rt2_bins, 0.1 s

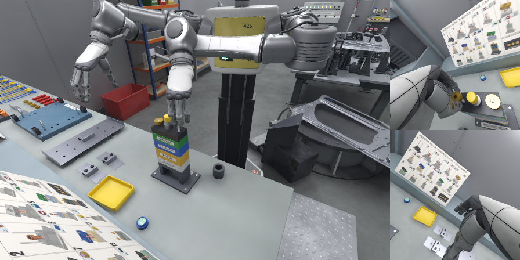R 601 -399 325, 0 0 -100, 97 -26 0, 104, tips 9 -10 133, 25 112 135, 7 113 135, -11 113 131. L 628 -118 277, 0 0 -100, -96 -29 0, 20, tips 16 -32 134, 25 -68 136, 6 -69 136, -12 -62 132. Base. Camera 1070 83 570, -78 -26 -57, -30 95 -4

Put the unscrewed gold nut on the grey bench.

0 128 128 128 128 128 128 0 128 128 128 128 128 128 128 128 128 128 128 128 128 128 128 128 128 128 241 128 126 126 128 130 127 128 128 128 128 128 128 128 128 128
